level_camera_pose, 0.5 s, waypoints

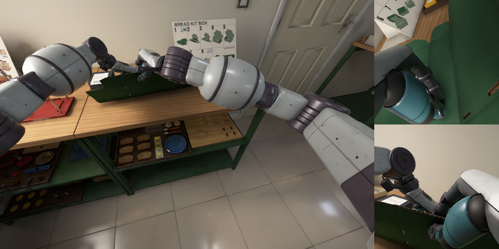R -195 298 558, -54 79 29, -26 -48 84, 0, tips 23 51 151, 29 68 154, 6 70 153. L -286 444 685, 0 100 -1, -80 0 -60, 6, tips 22 -45 153, 30 -72 155, 6 -71 154. Base. Camera 1318, 0 73 69, 100 0 0
R451574390446579529474452584000t500500500i500500500m500500500 L428611421500600499420500440006t500500500i500500500m500500500 B500500500

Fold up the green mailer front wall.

R451575390446579528474452584000t502520492i500485494m500495498 L427589422501600501426502433016t500505500i500496500m500495500
